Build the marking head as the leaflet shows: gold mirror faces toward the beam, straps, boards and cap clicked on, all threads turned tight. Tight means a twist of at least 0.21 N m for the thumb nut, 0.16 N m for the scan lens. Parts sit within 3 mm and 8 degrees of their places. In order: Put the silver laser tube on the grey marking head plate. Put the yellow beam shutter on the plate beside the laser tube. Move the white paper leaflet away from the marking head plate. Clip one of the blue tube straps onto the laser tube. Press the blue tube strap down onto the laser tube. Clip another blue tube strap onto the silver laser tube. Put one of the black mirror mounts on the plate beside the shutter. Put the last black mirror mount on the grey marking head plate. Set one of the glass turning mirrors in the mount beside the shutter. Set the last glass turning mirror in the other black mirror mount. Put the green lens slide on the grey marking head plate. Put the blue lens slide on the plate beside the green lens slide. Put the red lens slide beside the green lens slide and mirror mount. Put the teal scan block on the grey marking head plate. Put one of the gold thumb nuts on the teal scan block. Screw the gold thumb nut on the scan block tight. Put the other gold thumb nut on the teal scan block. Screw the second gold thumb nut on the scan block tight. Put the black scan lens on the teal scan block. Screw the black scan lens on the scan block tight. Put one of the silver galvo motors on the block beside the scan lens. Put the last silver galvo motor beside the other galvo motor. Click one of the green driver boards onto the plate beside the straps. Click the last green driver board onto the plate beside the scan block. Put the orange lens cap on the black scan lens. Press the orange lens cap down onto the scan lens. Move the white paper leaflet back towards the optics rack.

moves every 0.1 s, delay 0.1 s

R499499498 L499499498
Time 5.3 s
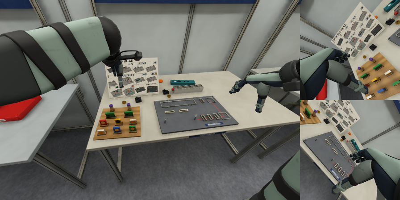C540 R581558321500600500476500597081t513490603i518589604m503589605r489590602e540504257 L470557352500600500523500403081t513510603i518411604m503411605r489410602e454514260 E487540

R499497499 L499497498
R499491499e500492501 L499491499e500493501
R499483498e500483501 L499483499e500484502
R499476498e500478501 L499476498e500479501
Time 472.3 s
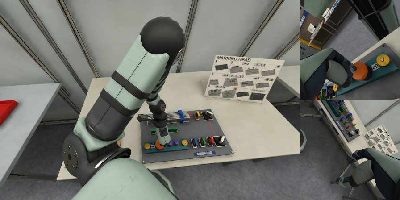C551 R637617205500600500474500597051t512508604i520571605m505571605r492534556e601526194 L513636292500600500466500594000t518463567i515461604m505464563r491467555e505524305 E540552

L498490499
Li500500501
Li500502500
Li499500500
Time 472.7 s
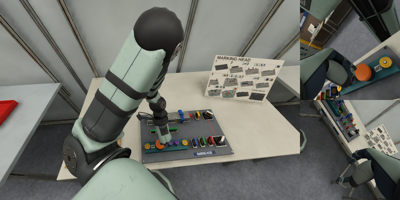C551 R637617206500600500474500597051t512508604i520571605m505571605r492534556e602526194 L513632292500600500466500594000t518463567i515460605m505464563r491467555e503521303 E540552

Li500499500
B501499500
B505496498
L499500500i500501500 B511491496
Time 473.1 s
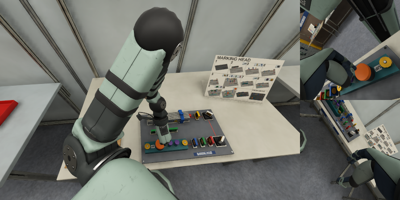C551 R637617206500600500474500597051t512508604i520571605m505571605r492534556e602526194 L513633292500600500466500594000t518463567i515460604m505464563r491467555e504521303 E540552

Li500502500 B517485495
Li500501500 B522480493
B527475491
Li500499500 B532471489
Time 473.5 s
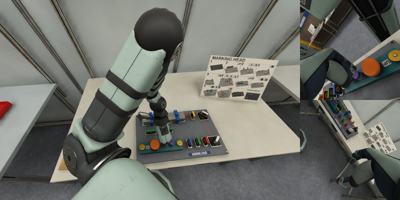C551 R637617206500600500474500597051t512508604i520571605m505571605r492534556e603527194 L514633292500600500466500594000t518463567i515461604m505464563r491467555e505521303 E540552

B537467488
B541463486
B544459485
Li500499500 B547457484
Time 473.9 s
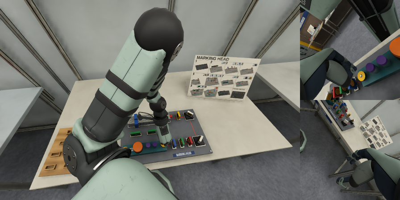C551 R637617206500600500474500597051t512508604i520571605m505571605r492534556e603527194 L514633292500600500466500594000t518463568i515462604m505464563r491467555e504521303 E540552

B550455484
Li499498501 B552453483
B553451482
Li500499501 B554451482
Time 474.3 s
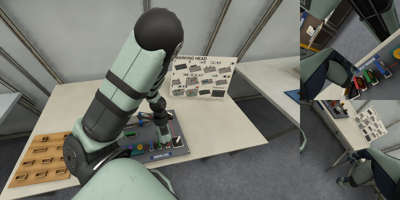C551 R637617206500600500474500597051t512508604i520571605m505571605r492534556e602527194 L514633292500600500466500594000t518463568i515462604m505464563r491467555e504521303 E540552

Li500499501 B555450482
B554451482
B552452482
B551453483
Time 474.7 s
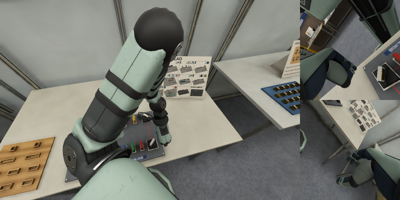C552 R637617205500600500474500597051t512508604i520571605m505571605r492534556e601526194 L513633292500600500466500594000t518463568i515461604m505464563r491467555e503521303 E540552

B549455484
B546458484
B543461485
B540464487
